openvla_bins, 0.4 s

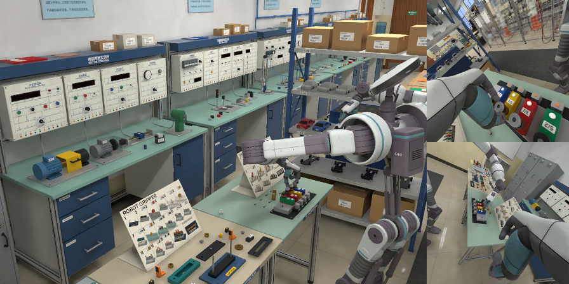R 883 -111 2634, 0 94 34, -93 12 -34, 22, tips 24 29 133, 25 88 135, 9 54 92. L 474 255 2426, 0 94 34, -91 14 -39, 18, tips 21 -31 154, 23 -85 155, 9 -54 93. Base. Camera 1169, 0 -94 -34

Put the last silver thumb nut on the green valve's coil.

128 128 128 128 128 128 47 128 128 128 128 128 128 128 128 128 128 123 126 128 128 128 42 128 128 128 128 128 128 128 128 128 128 128 128
